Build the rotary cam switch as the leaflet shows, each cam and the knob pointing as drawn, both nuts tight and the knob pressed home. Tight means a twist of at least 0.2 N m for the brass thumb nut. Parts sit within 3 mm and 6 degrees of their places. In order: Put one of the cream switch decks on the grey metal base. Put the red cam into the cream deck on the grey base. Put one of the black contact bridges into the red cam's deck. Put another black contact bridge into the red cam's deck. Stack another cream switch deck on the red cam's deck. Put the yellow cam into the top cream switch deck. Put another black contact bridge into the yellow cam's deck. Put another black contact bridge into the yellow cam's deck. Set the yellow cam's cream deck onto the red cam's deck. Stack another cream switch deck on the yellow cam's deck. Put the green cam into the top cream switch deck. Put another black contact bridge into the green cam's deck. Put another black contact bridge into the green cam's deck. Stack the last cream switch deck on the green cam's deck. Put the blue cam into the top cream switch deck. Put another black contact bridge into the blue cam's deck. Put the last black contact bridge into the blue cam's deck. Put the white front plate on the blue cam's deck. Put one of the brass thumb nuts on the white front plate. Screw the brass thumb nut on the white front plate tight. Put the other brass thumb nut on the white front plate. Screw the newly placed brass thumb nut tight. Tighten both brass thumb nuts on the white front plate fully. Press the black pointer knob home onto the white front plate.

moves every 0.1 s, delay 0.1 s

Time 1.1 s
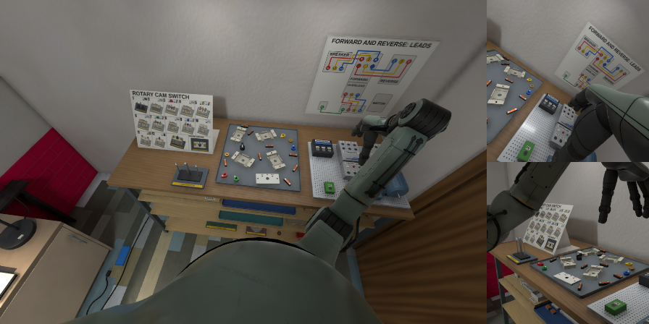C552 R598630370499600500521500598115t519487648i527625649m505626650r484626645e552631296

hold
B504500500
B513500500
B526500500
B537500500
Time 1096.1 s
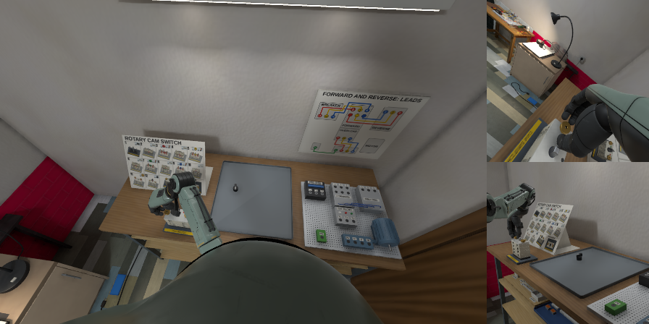C552 R409709344500600499400500503030t520532648i531580649m509580650r487548580e482659272

R500500500500484500500
R500501500500484500500
R500500501500485500500
R501500501500486499500
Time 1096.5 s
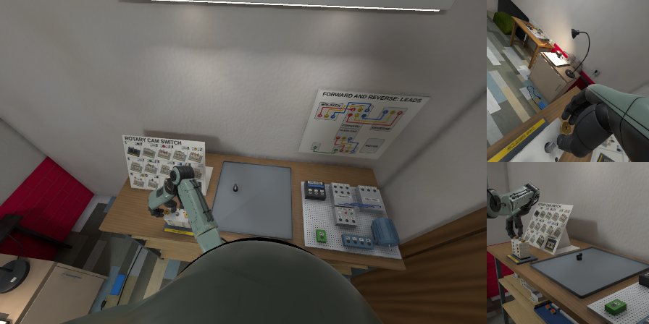C552 R409709344500600499402500479030t520532648i531580649m509580650r487548580e479657278

R501500500499486499500
R500500500499486500500
R500500500500486500500
R500500500500487500500
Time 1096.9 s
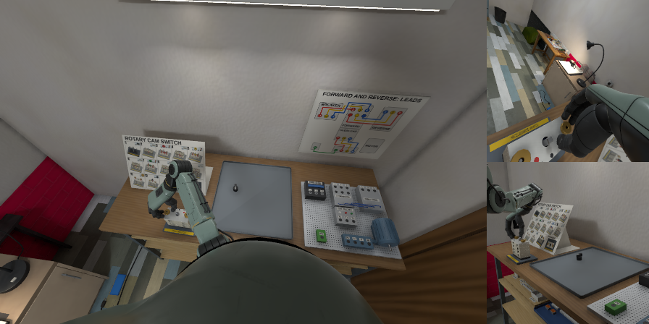C552 R409709344500600499409500458030t520532648i531580649m509580650r487548580e476653285

R500500500500487500500
R500500501500488500500
R500500500500489500500
hold
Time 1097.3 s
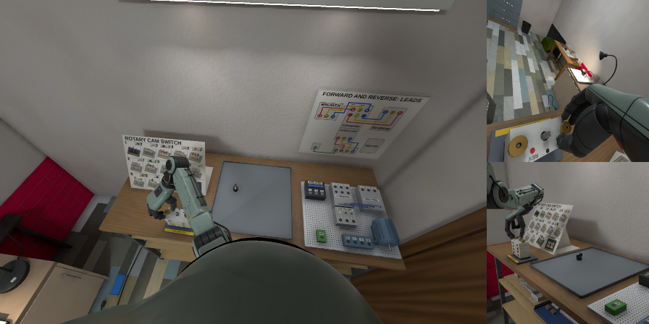C552 R409709344500600499419500441030t520532648i531580649m509580650r487548580e473650290

R500500500500498499500
hold
R500499500500500500500
Rt500501500m500499500
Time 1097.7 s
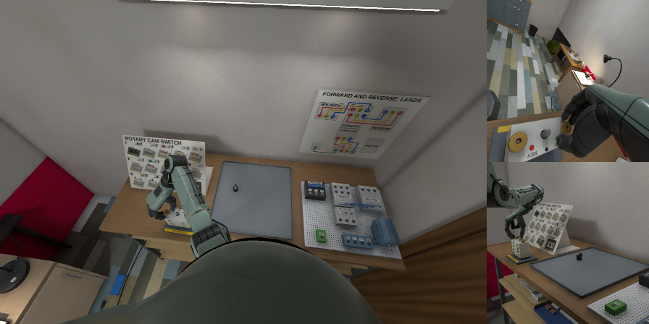C552 R409709343501600499422500438030t520532648i531580649m509580650r487548580e472649291

Rt500502500
Rt500507499i499498500m499497499r500500498
Rt500502500i500498500m500498500r500500501
Rt500503500i500495500m500496500r500500501
Rt500502501i500493501r500500501
Ri500497500m500499500
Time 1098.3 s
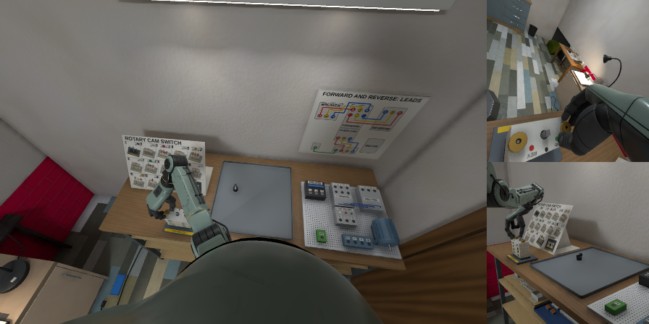C552 R409709343501600499422500438023t520536648i531578649m508577649r487548580e472649291

Rt500503500i500496500m500501500
Rt500504499i500498499m500498499r500500499
Rt501511496i499494498m499493498r500500497
Rt501513496i499494498m499492498r500500496
Ri499494498
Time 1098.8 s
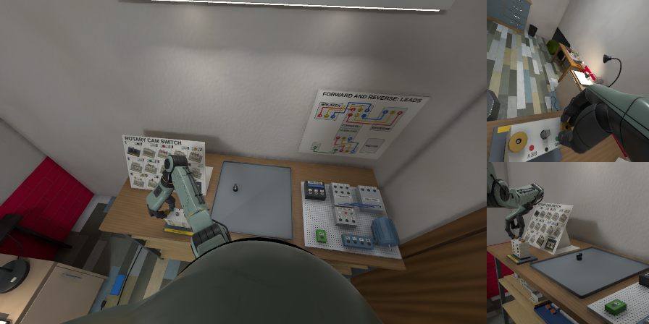C552 R409709343501600499422500438017t520539648i531573649m508576649r487549578e472649291

Rr500500496
hold
Rr500500497
R500500500500501500500r500501497
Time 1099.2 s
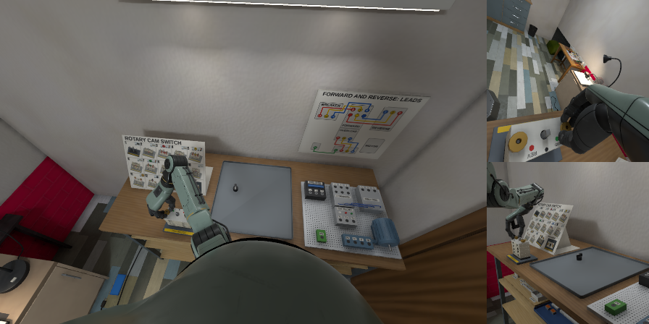C552 R409709343501600499422500438016t520539648i531573649m507575650r487549574e472649291

R500500500500503500500
R500500500500506500500r500501497
R500500500500509500500
R500500500500510500500r500501497
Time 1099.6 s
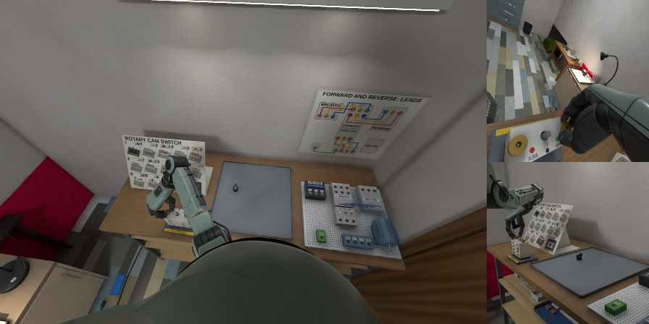C552 R409709344501600499417500445016t519539648i531572649m507575650r487550570e473651289

R500500500500510500500
R500500500500510500500t503513496i499494498m500494497r500501498
R500500500500510500500t503515495i499493498m500492497r500501499
R500500501500510500500t505517495i498492498
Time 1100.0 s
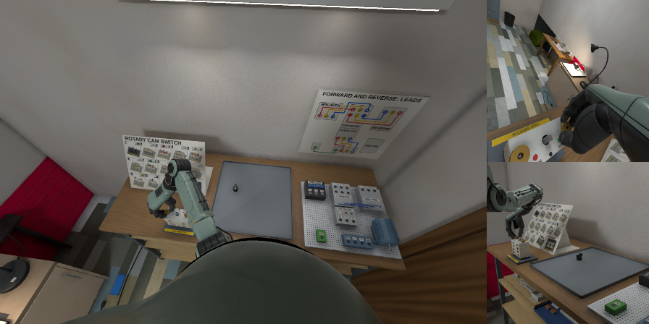C552 R409709344501600499410500456015t517539648i531572649m507575649r487551568e475652286

R500500500500509500500t505518494m500491496
R500499500500508500500
R500500501500505500500t506518494m500490496
hold
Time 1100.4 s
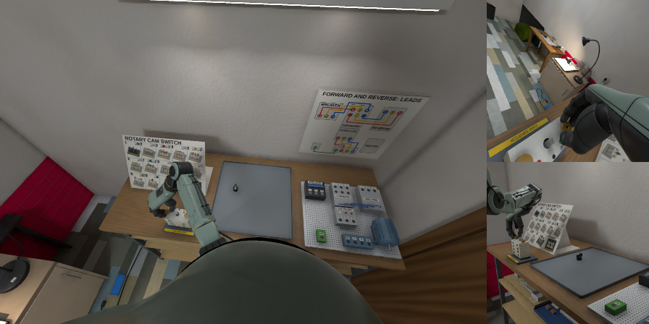C552 R409709344501600498405500468015t517540648i531572650m508575649r487551567e477654283

hold
R499500501501503500500
R499499501501506500500t507518495
R500499500500508500500
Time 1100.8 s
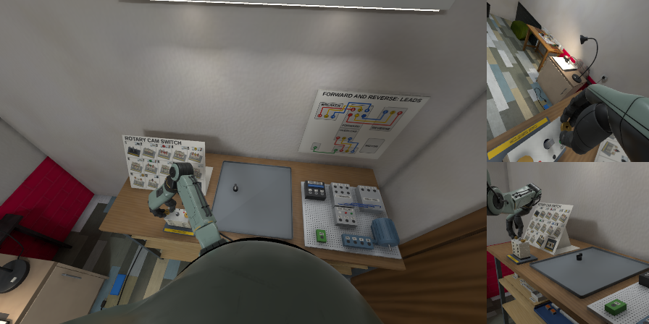C552 R409709344501600499404500471015t517540648i531572650m508575649r487551567e477655282

R499500501500509500500
R499500501500509500500
R500499500501507500500
R500499501501504500500
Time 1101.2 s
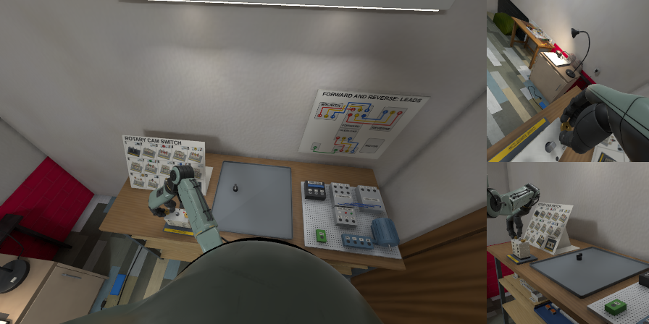C552 R409709344500600498401500483015t518539648i531572650m508575649r487551567e479656279

R500500501500502500500t508518494i498491497
hold
hold
R500500501500503500500
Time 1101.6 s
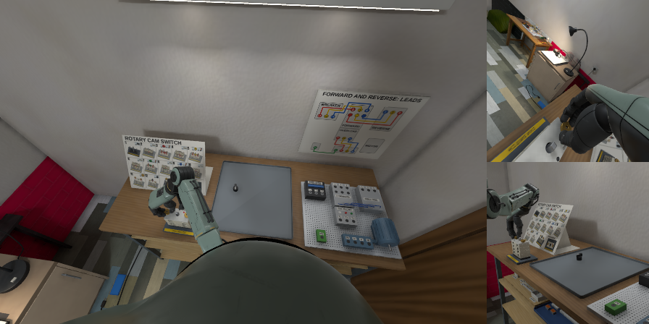C552 R409709344500600499401500485015t518539648i531572650m508575650r487551567e480657278

R500500501500507500500
R500499500500509500500
R500499500501509500500
R500500501501508500500
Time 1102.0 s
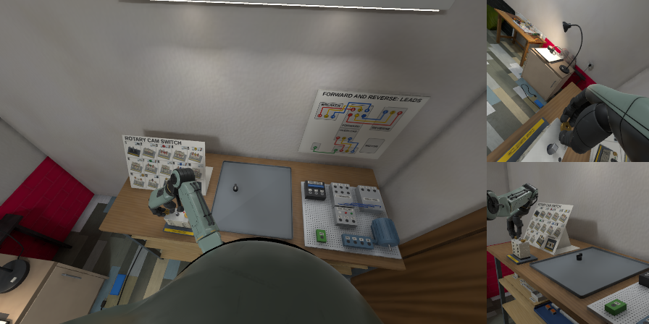C552 R409709344500600498400500495015t518539648i531572650m508575650r487551567e481658276

R500500501500507500500
R500500501500505500500
hold
hold
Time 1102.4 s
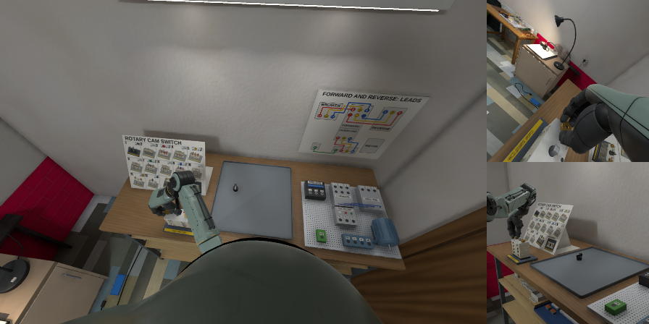C552 R409709344500600499400500503015t518539648i531572650m508575650r487551567e482659273

R499499501500503500500
R499499501500506500500t509518494
R500500501500508500500
R499500500500509500500
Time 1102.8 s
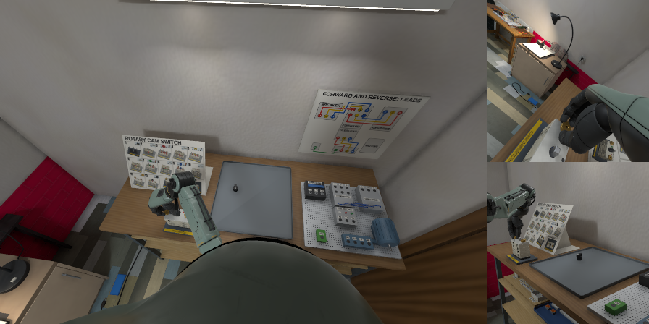C552 R409709344500600498400500508015t519539648i531572650m508575649r487551567e482659272

R499500500501509500500
R499500501501508500500
R500500501500505500500
hold
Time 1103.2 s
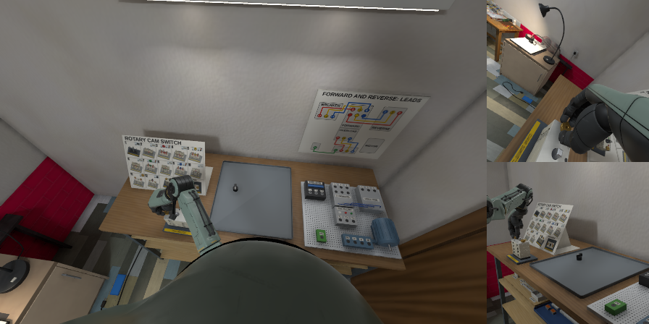C552 R409709344500600499402500519015t519539648i531572650m508575649r487551567e483660269

hold
R500500501500504500500
R499500501500507500500
R499500501500509500500
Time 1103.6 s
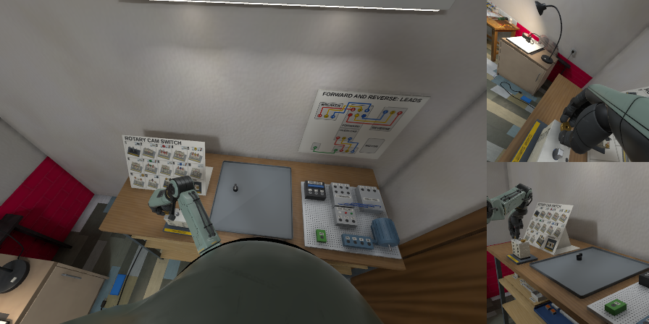C552 R409709344500600498403500523015t519539648i531572650m508575649r487551567e483660268

R500499501500509500500
R500499501501508500500
R500500502501508500500t504519494i498491497m499489495
hold
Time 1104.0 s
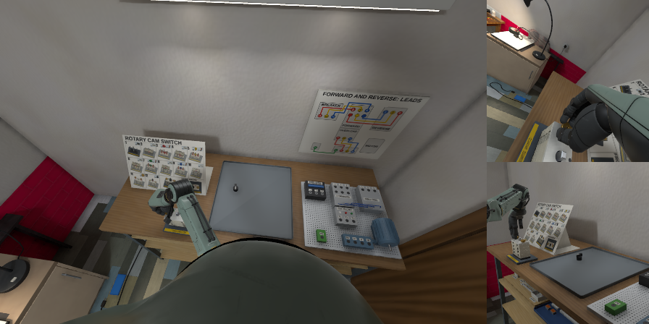C552 R409709344499600499406500535012t526541648i531570649m508575649r487551567e485661265

Rt499517494m500489495
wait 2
Rt499508498i499496499m499494498
Rt500501500i500501500m499500500
Rt500499500m499501500
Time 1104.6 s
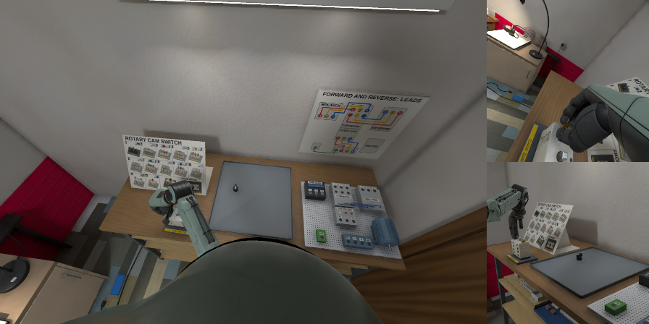C552 R409709344499600499407500536012t526541648i531569649m508575649r487551567e485662265

Ri500501500m500501500
R501500502
Rt499500500i499500500m500501500
Rt499496500i499504500m500505500r500500501
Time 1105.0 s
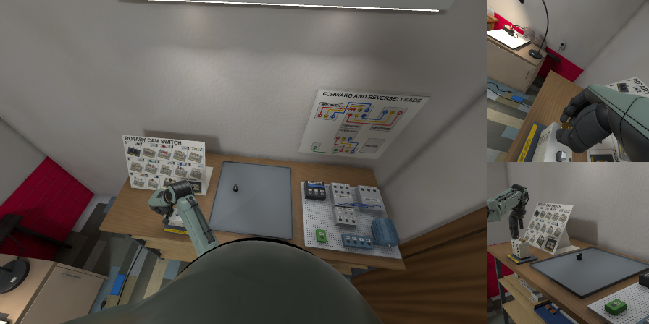C552 R409709344499600499407500537016t527539648i531572650m508576650r487551567e485661265

Rt496493500i499509499r500498506
Rt493492500i499509499
Rt495496500i500506500r500499506
Ri500501501r500499506
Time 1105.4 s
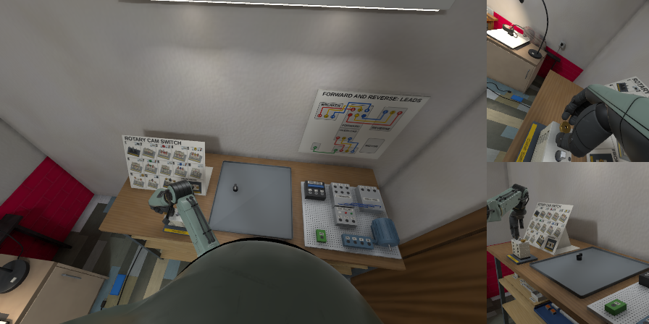C552 R409709344499600499407500537030t522532648i530581649m508581650r487549573e485661264

Rt499500500r500499506
hold
hold
Ri500498500m501499500r500500501
Rt500503500
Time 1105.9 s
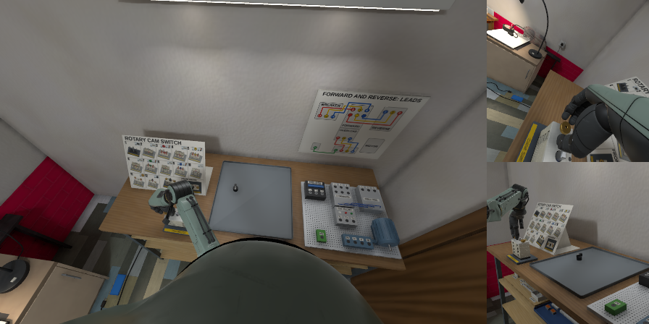C552 R409709344499600499407500537031t520531648i530581650m508581650r487548579e485661264

R500501499t501515497i499492498m500493498r500500498
Rt500501500i500497500m500498500r500500501
Rt499501501i501496501m500496501r500500501
Rt500499500i501501500m500500501r500500501
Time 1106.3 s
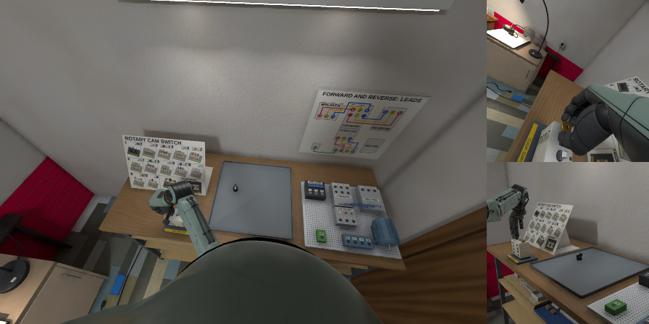C552 R409709344499600499407500537022t520535648i530576650m508577650r487548580e485662264

Rt501518495i499492497m499491497r500500497
Rt504534487i497484494m499483493
Rt504538483i497481493m499481491r500500496
R500499501t504536484r500500496
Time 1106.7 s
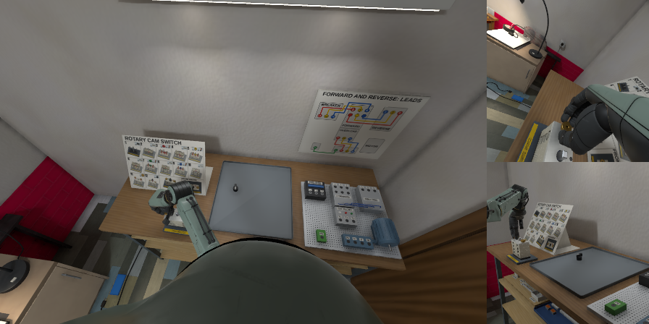C552 R409709344499600499407500537015t521540647i530573649m508574649r487548577e485662264

hold
Rt502535485r500500497
Rr500501497
hold
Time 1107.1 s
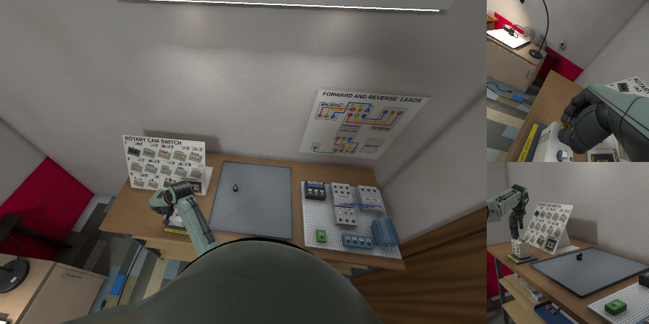C552 R409709344499600499407500537014t522541647i530573649m508574649r487549573e485662264

Rr500501497
hold
R500499501500501500500t501534485r500501497
R500499501500503500500
R500499501500505500500
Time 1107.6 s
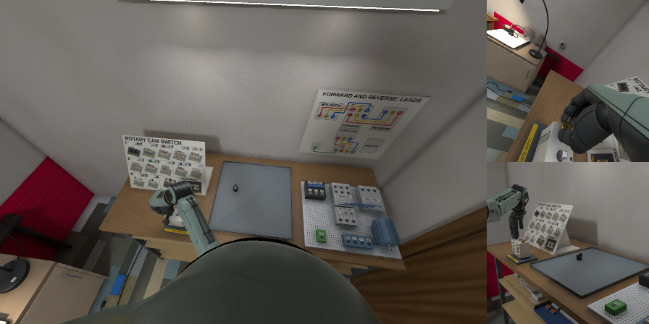C552 R409709344499600499407500538014t522541647i530573649m508575649r487550569e485662264

R500499501500506500500i498483494r500501499
R500499501500506500500
R500499501500506500500
R501499501500506500500t501535484i497485494
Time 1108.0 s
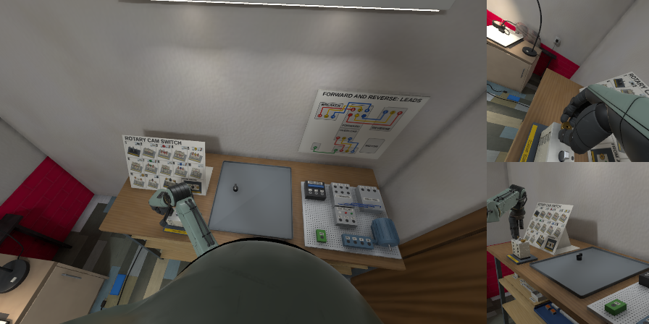C552 R409709344499600498410500544014t521541647i531572649m508575649r487551567e485662263

R501499501501504500500
hold
hold
R501500502500502500500
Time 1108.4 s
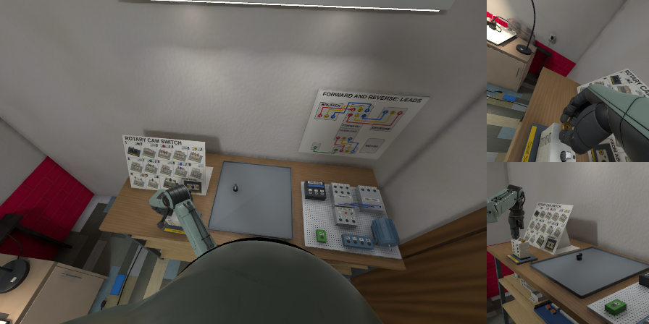C552 R409709343499600499413500549014t519541647i531571649m508576649r487551567e486662262

R500500502500504500500
R500499502500505500500
R501499502500506500500
R501500502500505500500
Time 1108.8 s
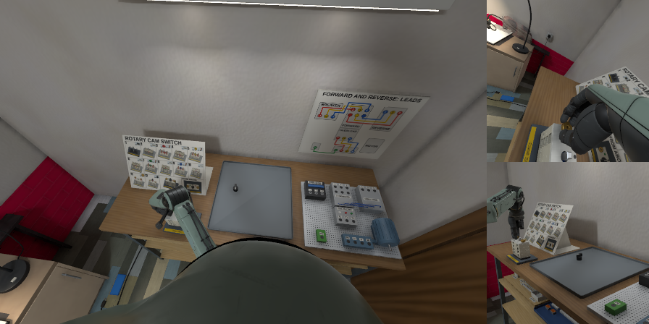C552 R409709344499600499416500554014t518541647i531571649m508576649r487551567e486662261

R501500502500504500500
Rt505535485m499479491
hold
hold
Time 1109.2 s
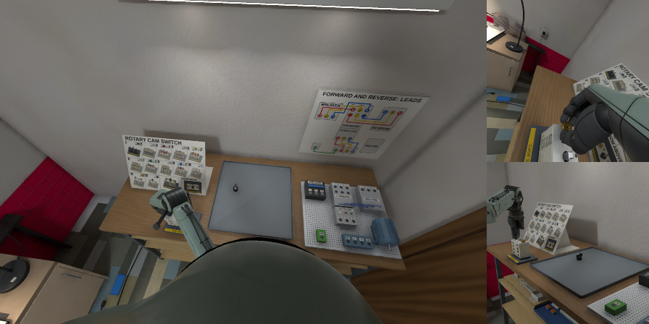C552 R409709344499600499418500558014t518541647i531571649m509576650r487551567e486662260

R501500502500503499500
R501500502500505499500t506535484m497479490
R501500501500505500500
R501500501500505500500
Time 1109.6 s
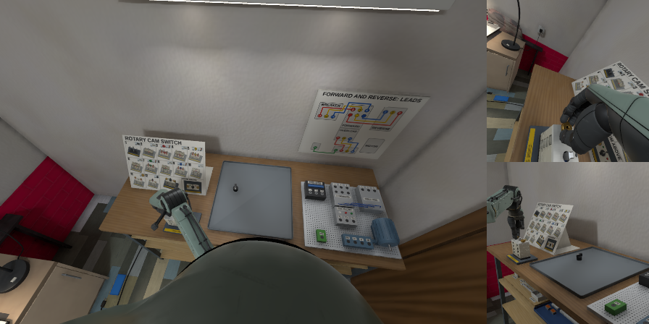C552 R409709344500600499421501561014t518541647i531570648m509576650r487551567e486662260

R501500502500505500500
R501500502500505500500
hold
Rt508535484
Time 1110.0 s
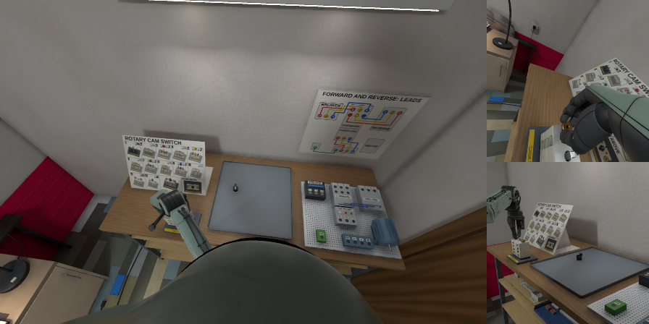C552 R409709344499600498425500566013t517541647i532570648m507576649r487551567e486663259

hold
hold
R501499501500502500500
R500499501500504500500
R500500501500505500500
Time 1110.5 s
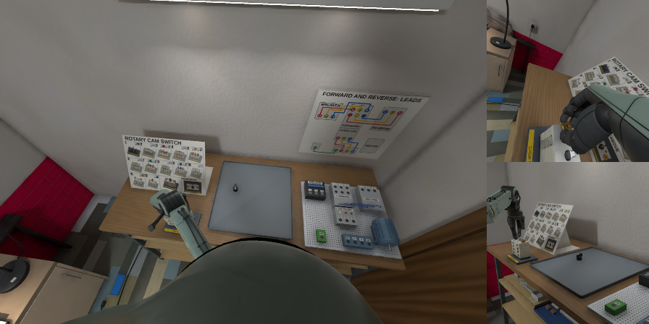C552 R409709343499600498426500568012t518541647i532571649m507575649r487551567e487663259

R500499501501506500500
R500499501501505500500t509534484i496485494
R500500502500504500500
R500500502500503500500
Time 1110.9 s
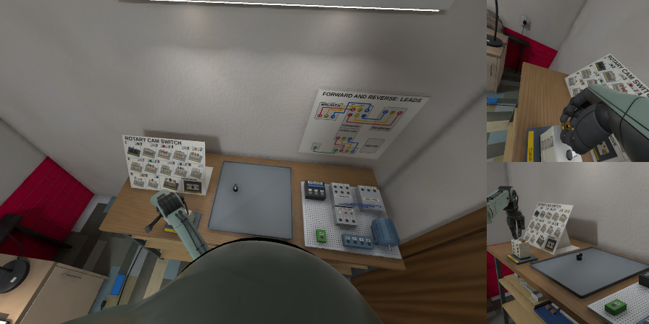C552 R409709344499600499432500573012t517542647i532571648m507575649r487551567e487663258

hold
hold
R500499501500503500500t511534484
R500499501500505500500
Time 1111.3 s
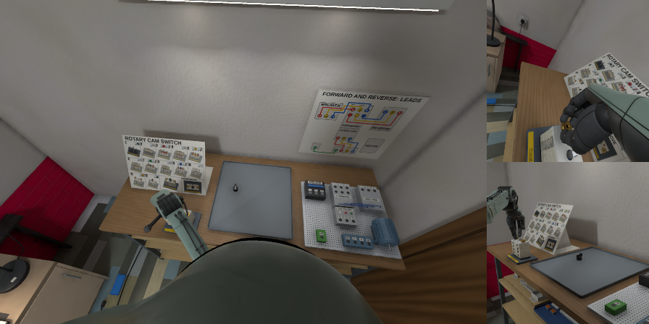C552 R409709344499600499433500574012t517542647i532571649m507575649r487551567e487663257

R500500501500505500500
R500500501500505500500
R500499501500505500500
R500499501500505499500
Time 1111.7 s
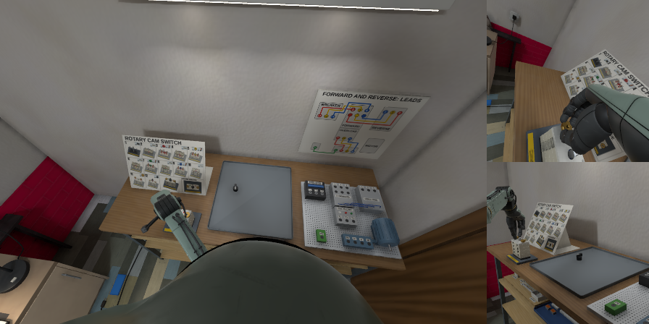C552 R409709344499600499438500578012t517542647i532571649m507575649r487551567e487663257

hold
R500499501500502500500
Rt512535484
hold
